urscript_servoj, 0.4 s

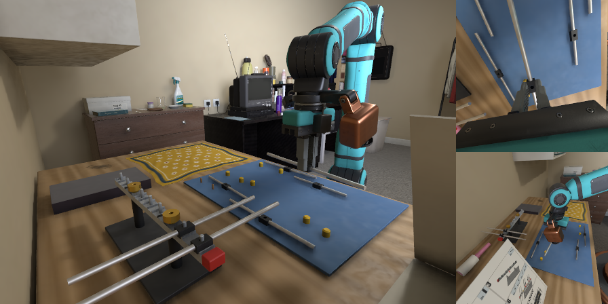R joints -2 -4 113 0 71 -67, 603 18 125, 0 0 -100, -93 36 0, 15. Base. Camera 1112 200 303, -75 -60 -27, -62 79 -3
servoj([-0.0319, -0.0636, 1.9658, 0.0053, 1.2371, -1.1683])
rq_move(221)
set_base([0.000, 0.000, 0.0000])

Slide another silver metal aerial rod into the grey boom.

servoj([0.0130, 0.0043, 1.8322, 0.0066, 1.3021, -0.8559])
rq_move(255)
set_base([0.000, 0.000, -0.0003])
